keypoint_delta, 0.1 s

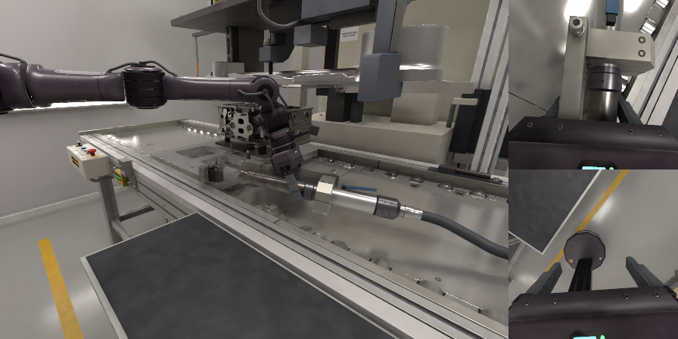R -285 13 170, 0 100 0, -2 0 -100, 110. L 120 284 626, 34 91 -25, -38 -11 -92, 69. Camera 357, 0 33 94, 100 1 0

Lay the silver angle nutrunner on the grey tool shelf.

R498500499501499500501500500 L500486502510499508502496489
